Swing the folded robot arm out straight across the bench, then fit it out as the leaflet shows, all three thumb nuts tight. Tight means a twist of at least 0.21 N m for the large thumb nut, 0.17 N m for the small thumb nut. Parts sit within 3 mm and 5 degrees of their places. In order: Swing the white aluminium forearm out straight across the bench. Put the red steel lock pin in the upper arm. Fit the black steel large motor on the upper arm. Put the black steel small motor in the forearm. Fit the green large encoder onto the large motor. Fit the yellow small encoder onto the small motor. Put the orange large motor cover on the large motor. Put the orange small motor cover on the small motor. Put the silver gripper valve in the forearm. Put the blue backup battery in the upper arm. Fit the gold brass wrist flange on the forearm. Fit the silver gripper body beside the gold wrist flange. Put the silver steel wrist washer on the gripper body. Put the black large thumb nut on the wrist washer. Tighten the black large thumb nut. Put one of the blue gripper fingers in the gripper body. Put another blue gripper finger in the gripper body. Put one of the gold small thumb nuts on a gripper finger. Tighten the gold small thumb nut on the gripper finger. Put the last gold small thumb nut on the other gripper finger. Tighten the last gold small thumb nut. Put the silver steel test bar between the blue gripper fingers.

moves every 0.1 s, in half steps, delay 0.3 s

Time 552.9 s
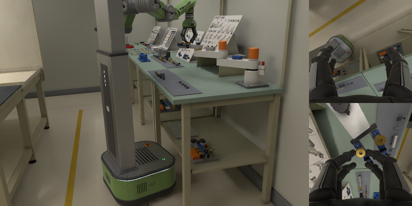C518 R551545734498599510402499481021t519482647i518519647m482517647r482482646e509499666 L397552801502600500526499597126t518574647i518426647m482426647r482574647e440517745

R499498498502508499500t500522491i500469486m500474486r500525487
R501498498502524499500t500523489i500467483m500475486r500525487
R506498498500544500500i500468484m500482490r500518491
R510498499500568500500t500521491i500471486m500485492r500515493
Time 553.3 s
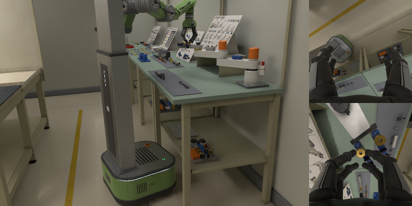C518 R551545734498599510401500483018t519484646i518518646m482505642r482493642e509499666 L397552801502600500526499597126t518574647i518426647m482426647r482574647e440517745

R512498497500586500500t500514495i500479492m500493497r500507498
R513498494500600500500r500507497
R512498492500606500500t500515494i500477491m500491496r500508496
R511500488502608499500m500491496
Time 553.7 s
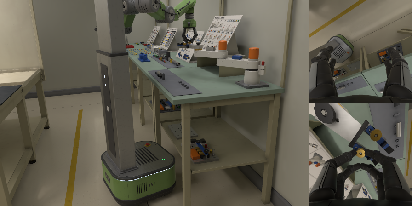C518 R554545734503599510404500529017t519484646i518517646m482505642r482494642e509502666 L397552801502600500526499597126t518574647i518426647m482426647r482574647e440517745

R511500487502608499500t500514494i500480492m500493497r500506497
R508500485500610500500t500513495i500482493m500495498r500504498
R506500484500610500500t500512496i500483494m500496499r500503499
R503500482500610500500t500511496i500484494m500497499r500502499
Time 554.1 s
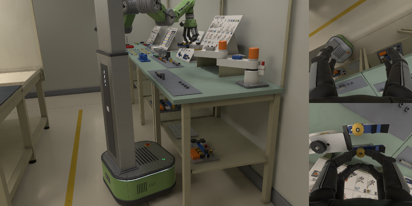C518 R558545732509599506453499588017t519484647i518517647m482505642r482494642e509505667 L396552801502600500526499597126t518574647i518426647m482426647r482574647e440517745

R499500484500608500500i500485495m500498499
R497500482500608500500t499510496i500486495m500499499r500501500
R495500483500608500500i500487495m500500499r500501500
R492500486498608501500t500509497i500487496r500500501
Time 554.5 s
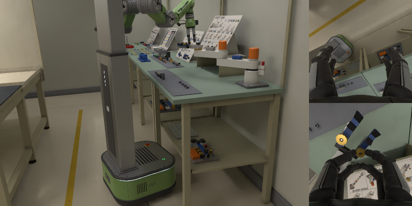C518 R559545727510599498530499595018t519484647i518518647m482506643r482493643e510507668 L396552801502600500526499597126t518574647i518426647m482426647r482574647e440517745

R492500488498598501500
R493500490500580500500m500499500r500501500
R495500491500554500500
R498500494500524500500i500489496m500500501r500500499
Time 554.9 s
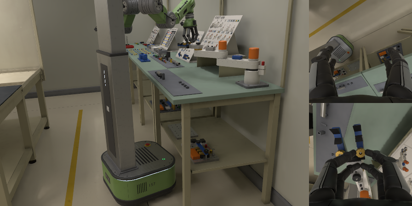C518 R556545724506599491588500548018t519483647i518518647m482506643r482492644e511508669 L396552801502600500526499597126t518574647i518426647m482426647r482574647e440517745

Rt499508497m500501501r500499500
Ri500491497m500502501r500498500
hold
Rt500504499i500495499m500501500r500499500
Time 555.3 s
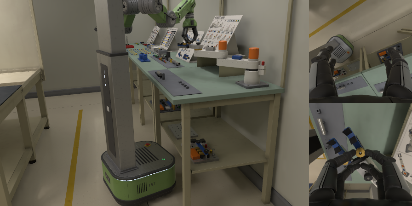C518 R555545723503599490597499525019t518483647i518518647m482508644r482491644e511507669 L397552801502600500526499597126t518574647i518426647m482426647r482574647e440517745

Rt501500500i500499500m500499500r500501500
R502496493500498500500t501499500i500501500m500500499r500501500
R503490495500496500500t500499500i500502500m500501500r500499500
R503486497500482500500t500499499i500502499m500503500r500497500
R504486499500462500500t500498499i500503499m500504500r500496500
R507492502500434500500t500495500i500505500m500511502r500491502
R510496506500406500500t500496500i500504500m500511502r500490502
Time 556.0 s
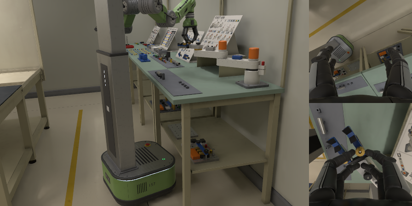C518 R556544723503599490596499528023t519480648i518519647m482508643r482491644e511506669 L397552801502600500526499597126t518574647i518426647m482426647r482574647e440517745

R511498509500388500500m500510502r500491502
R509498510500382500500m500507502r500494502
R505498511500384500500
R502498514502384499500r500498501
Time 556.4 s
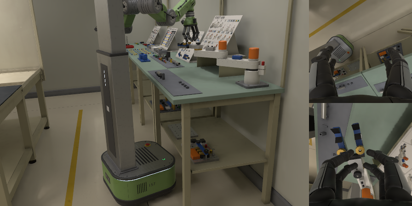C518 R558543725508599493567500574031t519476647i518523647m482518645r482482645e511504669 L397552801502600500526499597126t518574647i518426647m482426647r482574647e440517745

R498498513502382499500
R495500512500382500500r500499500
R493498510500384500500
R490498509502384499500
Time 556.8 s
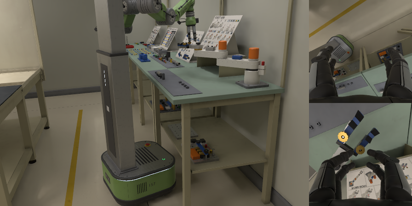C518 R559543730510599502487499599032t519476647i518524647m482523647r482477647e510503668 L397552801502600500526499597126t518574647i518426647m482426647r482574647e440517745

R486500508502382499500
R485500504500382500500
R485502500500394500500
R489504499500418500500
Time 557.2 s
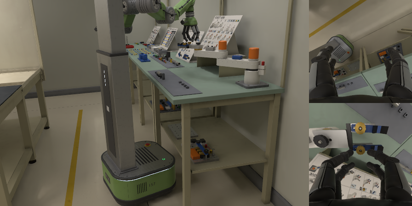C518 R556542734505599510416499554032t519476647i518524647m482523647r482477647e509501667 L397552801502600500526499597126t518574647i518426647m482426647r482574647e440517745

R491510498500448500500
R495514497500476500500
R499512496502492499500
hold
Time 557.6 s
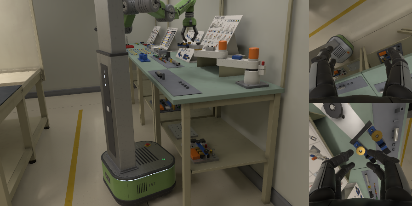C518 R552543734498599510401499488032t519476647i518524647m482523647r482477647e509498666 L397552801502600500526499597126t518574647i518426647m482426647r482574647e440517745

R499500496
Re498474499
Re499474498
R499500498
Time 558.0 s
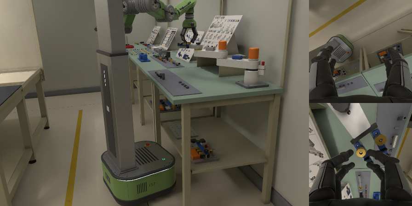C518 R551546734498599511402500481032t519476647i518524647m482523647r482477647e509499666 L397552801502600500526499597126t518574647i518426647m482426647r482574647e440517745

hold
hold
Rt499506500i500495500m500495500r500506500
hold
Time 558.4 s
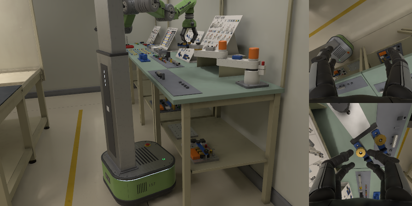C518 R551546734498599511402500481032t519476647i518524647m482523647r482477647e509498666 L397552801502600500526499597126t518574647i518426647m482426647r482574647e440517745

Rt500506500i500495500m500495500
Rt500505500i500495500m500495500r500505500
Rt500504498i500494498m500495498r500506498
Rt500512495i500482493m500483493r500517493
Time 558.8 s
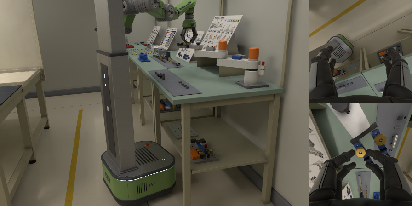C518 R551546734498599511402500481023t518482647i518520647m482519647r482482647e509498666 L397552801502600500526499597126t518574647i518426647m482426647r482574647e440517745

Rt500520490i500472486m500474487r500526487
Ri500472486
Rt500520491i500471487m500484492
Rt500519492i500473488m500485493r500515493
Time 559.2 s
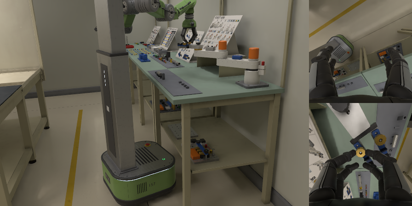C518 R551546734497599511402500481018t518484646i518518646m482506642r482494642e509498666 L397552801502600500526499597126t518574647i518426647m482426647r482574647e440517745

R501498496500508500500m500486493
R503498497500524500500t500518492r500514493
R505498496500544500500t500517493i500475489m500488494r500513494
R509498495500568500500t500516494i500477491m500489495r500511495
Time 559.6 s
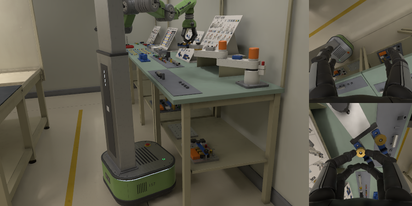C518 R551546734498599511401499483017t518484646i518518646m482506642r482495642e509498666 L397552801502600500526499597126t518574647i518426647m482426647r482574647e440517745

R511498495500586500500t500515494i500478491m500490495r500510495
R512498492500600500500t500514494i500479492m500491496r500509496
R512498490500606500500t500513495i500481493m500493497r500507497
R511498488500608500500t500511496i500483494m500495498r500505498
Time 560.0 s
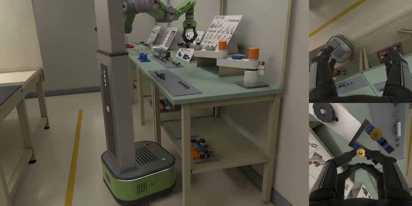C518 R554546734503599511404499529018t518484646i518518646m482506643r482495643e509501666 L397552801502600500526499597126t518574647i518426647m482426647r482574647e440517745

R508500485500608500500i500484494m500496498r500504498
R506500484500608500500t501510496i500485494m500497498r500503498
R504498484500608500500t501509496i500487495m500498499r500502499
R501498483500610500500t501509497i500487496m500499500
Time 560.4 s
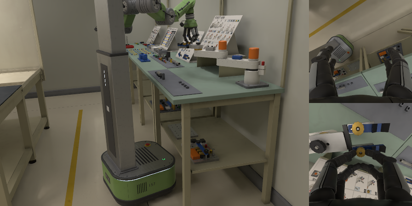C518 R558546732509599506453499588018t518484647i518518646m482506643r482494643e509504667 L397552801502600500526499597126t518574647i518426647m482426647r482574647e440517745

R497500482500610500500m500498499
R493500483500608500500t500512496i500485495m500495498r500505498
R492500486500608500500m500495498r500504498
R490500488500608500500t500511496i500486495m500496499
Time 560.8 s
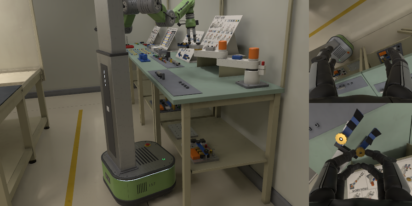C518 R559546727511599497531499595019t519483647i518518646m482507643r482494643e510506668 L397552801502600500526499597126t518574647i518426647m482426647r482574647e440517745

R489500491500598500500t500510496i500488495m500498499r500502499
R491500492500578500500t500509496i500489496m500499499r500501499
R495498495500552500500t500508497i500490497m500500499r500501500
R497498497500524500500
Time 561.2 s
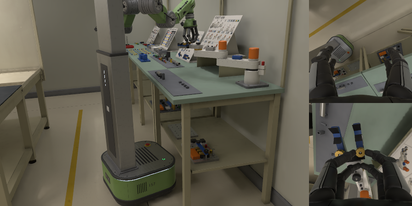C518 R557546723506599491588499547018t518483647i518518646m482507643r482494643e511508669 L396552801502600500526499597126t518574647i518426647m482426647r482574647e440517745

Rt500512495i500486495m500496498r500504498
Rt500513495i500484494m500493498r500506497
R501500498t500514495i500483494r500507497
Ri500483493m500493497
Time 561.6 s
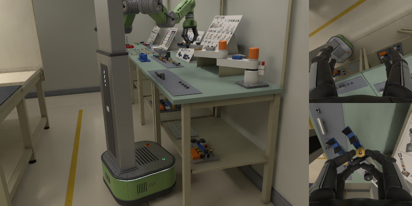C518 R555546723503599489597499525018t518483647i518518647m482507643r482494643e511507669 L397552801502600500526499597126t518574647i518426647m482426647r482574647e440517745

Ri500484494
Rt500507498i500492498m500497499r500503499
Rt500500499i500500501m500501500r500500499
R501494498500498500500t500499500i500501500r500499500
R501488498500496500500t500499500i500502500m500502500r500498500
R501484498502484499500t500499500i500502499m500502500r500498500
R504486499500462500500t500498499i500503499m500503500r500497500
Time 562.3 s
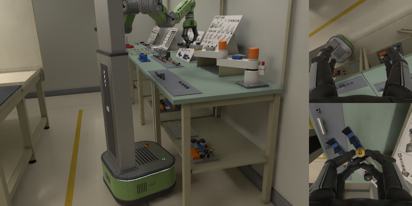C518 R555545723503599489597500526021t518481647i518518647m482508643r482493643e511507669 L396552801502600500526499597126t518574647i518426647m482426647r482574647e440517745

R509492502500434500500t500495500i500505500m500510502r500489502
R510496506500406500500t500496500i500504500m500512503r500488503
R510500507500390500500m500511503r500489503
R509500510500384500500i500501500m500507502r500493502
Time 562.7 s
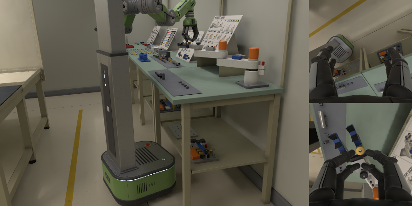C518 R557543724506599491586499551026t518479647i518521646m482511643r482489643e511505669 L397552801502600500526499597126t518574647i518426647m482426647r482574647e440517745

R506498513500382500500m500504501r500496501
R501498512500382500500r500497500
R499498513502382499500r500498500
R495500512501382502500m500501500
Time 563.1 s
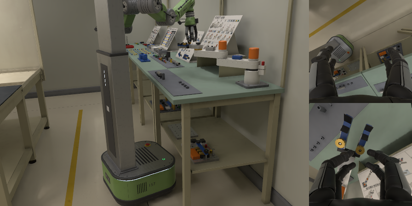C518 R559543728511599498519500598031t518476647i518524647m482522646r482478646e510504668 L397552801502600500526499597126t518574647i518426647m482426647r482574647e440517745

R493498510500384500500
R490500507500382500500
R487500506502382499500
R485498504502382499500
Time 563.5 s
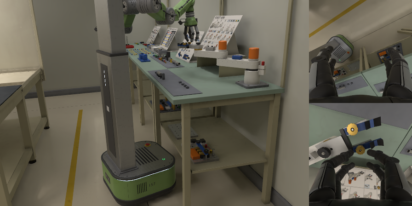C518 R557543733508599507438500578031t518476647i518524647m482523647r482477646e510502667 L397552801502600500526499597126t518574647i518426647m482426647r482574647e440517745

R486500502500396500500
R487506499500418500500
R491512498500448500500
R495514497500476500500
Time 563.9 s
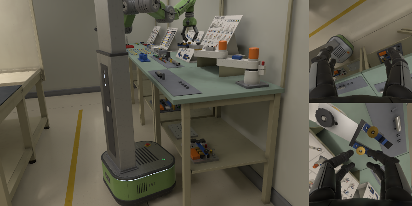C518 R553543734500599511400499506031t518476647i518524647m482523647r482477646e509499666 L397552801502600500526499597126t518574647i518426647m482426647r482574647e440517745

R499512496500492500500
hold
hold
hold
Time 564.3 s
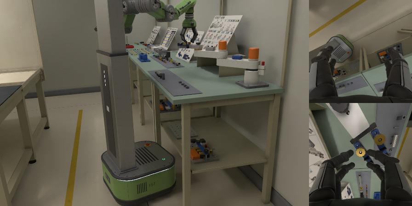C518 R551546734497599510402499481031t518476647i518524647m482523647r482477646e509499666 L397552801502600500526499597126t518574647i518426647m482426647r482574647e440517745

Rt500506499i500495500m500495500r500505500
hold
Rt500506500i500495500m500495500
Rt500504500i500495500m500495500r500505500
Rt501500500i500499500m500499500r500501500
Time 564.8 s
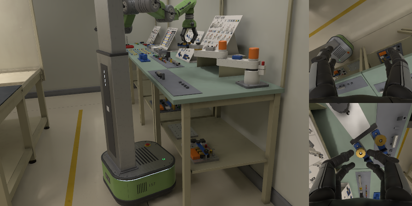C518 R551546734497599510402499481024t518480646i518521647m482520647r482480646e509499666 L397552801502600500526499597126t518574647i518426647m482426647r482574647e440517745

Rt500508497i500487496m500488496r500512496
Rt500516493i500475489m500478490r500522490
Rt500522489i500468483m500471484r500529484
Rt500520490m500480488r500520489
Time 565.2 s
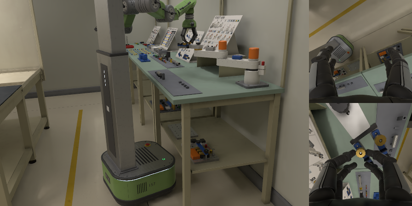C518 R551546734497599510402499482020t519483646i518519647m482516646r482484646e509499666 L397552801502600500526499597126t518574647i518426647m482426647r482574647e440517745

Rt500521491i500469485m500483491
R501498498500508500500i500470486r500516492
R503498497500522500500t500520491
R506498498502544499500m500484492
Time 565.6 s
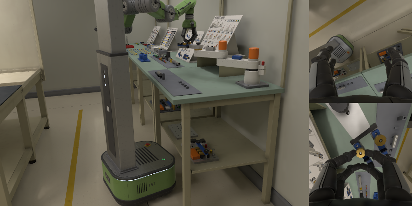C518 R551546734497599510402499482017t518484646i518517646m482505641r482495641e509499666 L397552801502600500526499597126t518574647i518426647m482426647r482574647e440517745

R510498497500568500500t500518492i500472487m500486493r500514493
R511498495500586500500t500517493i500474488m500487494r500513494
R512498492500600500500t500516493i500475489m500488494r500511495
R512498490500606500500t500515494i500476490m500489495r500510496
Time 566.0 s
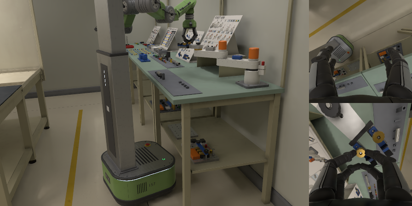C518 R553546734500599511401499512017t518484646i518517646m482505642r482495642e509501666 L397552801502600500526499597126t518574647i518426647m482426647r482574647e440517745

R511498488500608500500t500515494i500477491m500490496
R508498485500608500500t500514494i500478491m500491496r500509496
R506498484500608500500i500480491m500492496r500508496
R504498484500608500500t500512495i500481492m500493497r500506497
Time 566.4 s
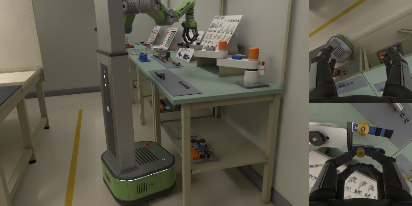C518 R557546733508599507436499577017t518484646i518517647m482505643r482494642e509505667 L397552801502600500526499597126t518574647i518426647m482426647r482574647e440517745

R501498483500608500500i500482493m500494498r500505498
R499498484500610500500t500511496i500483494m500495498
R495498483500608500500r500505498
R494498485500608500500i500484494
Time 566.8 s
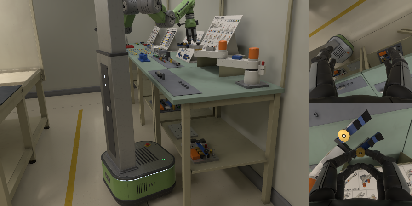C518 R559546728511599500511499599018t518484646i518517647m482506643r482494643e510507668 L397552801502600500526499597126t518574647i518426647m482426647r482574647e440517745

R492498486500610500500t500511496m500496498r500504498
R490498488500598500500t500510496i500486494m500497498r500503498
R491500492500578500500i500487495m500498499r500502499
R496500493500550500500i500488495
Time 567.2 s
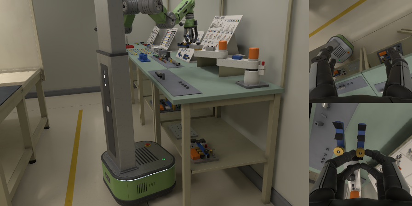C518 R557546724507599492579499561018t518483647i518517647m482506643r482494643e511509669 L397552801502600500526499597126t518574647i518426647m482426647r482574647e440517745

R498498494500524500500i500487495m500497499r500503499
Rt500512495i500486494m500495498r500505498
Rt500513495i500485494
Rt500512495
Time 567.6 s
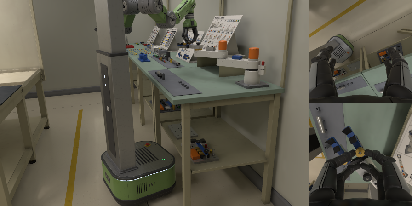C518 R555546723504599490597499525018t518483647i518517647m482506643r482493643e511508669 L396552801502600500526499597126t518574647i518426647m482426647r482574647e440517745

Rt500506498i500493498m500498499r500502499
R501498496500498500500t500499500i500500501m500501500r500499500
R501494496500496500500i500501500
R501488496500494500500t500499500i500502500m500502500r500498500
R503486497500482500500t500499500i500502499m500502500r500498500
R504486501500462500500t500498499i500503499m500503500r500497500
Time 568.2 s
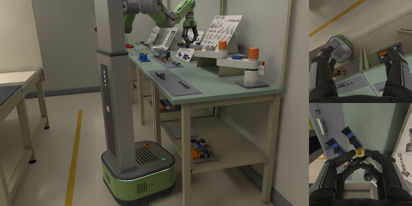C518 R556546723504599490597499525020t518481647i518518647m482507643r482493643e511507669 L397552801502600500526499597126t518574647i518426647m482426647r482574647e440517745

R507490502500434500500t500495500i500505500m500511502r500490502
R510496506500406500500t500497500m500512503r500488503
R509500508501388502500t500498500m500511503r500489503
R507500510500384500500m500507502r500493502
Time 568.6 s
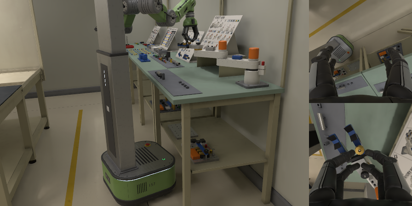C518 R557543723506599490590499544024t518479647i518520646m482509643r482490643e511505669 L397552801502600500526499597126t518574647i518426647m482426647r482574647e440517745

R505498511500382500500m500504501r500496501
R503498512500382500500
R499500513500382500500
R496500514502382499500m500501500
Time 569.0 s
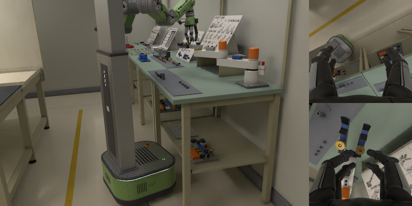C518 R559543727511599497530500595031t518477647i518523647m482521647r482478646e510504668 L397552801502600500526499597126t518574647i518426647m482426647r482574647e440517745

R491498513502384499500
R488500510500382500500
R487498506500382500500
R486498502500384500500
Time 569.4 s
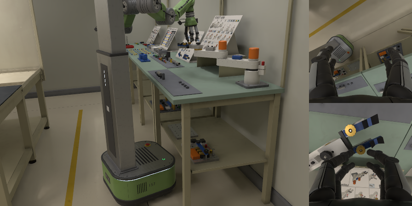C518 R558543732509599506446499584031t518477647i518523647m482523647r482477646e509502667 L397552801502600500526499597126t518574647i518426647m482426647r482574647e440517745

R485502500500396500500
R487506499500418500500
R491510498500446500500
R497514497500474500500
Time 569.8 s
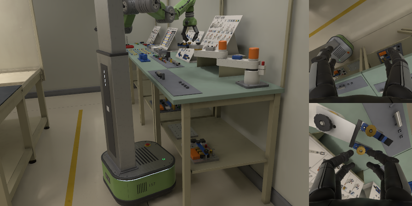C518 R553543734501599510401500515031t518477647i518523647m482523647r482477646e509499666 L397552801502600500526499597126t518574647i518426647m482426647r482574647e440517745

R499512496
hold
R499500498
hold
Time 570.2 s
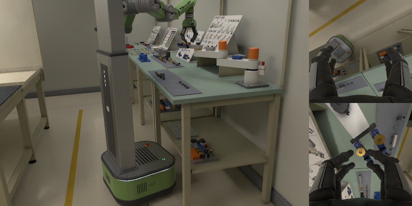C518 R551546734497599510402499481031t518477647i518523647m482523647r482477646e509499666 L397552801502600500526499597126t518574647i518426647m482426647r482574647e440517745

hold
Rt500505500i500495500m500495500r500505500
hold
Rt500505500i500494500m500495500
Rt500505500i500494500m500495500r500505500
Rt500503499i500495498m500496499r500504499
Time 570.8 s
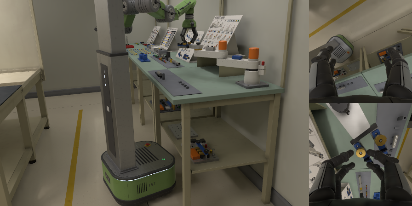C518 R551546734498599510402499482027t518479647i518522647m482521647r482479647e509499666 L397552801502600500526499597126t518574647i518426647m482426647r482574647e440517745

Rt500510496i500483493m500485494r500515494
Rt500518491i500472486m500475487r500524487
Rt500520490i500470484m500475486r500525486
Rt500521490i500468484m500481490r500518490
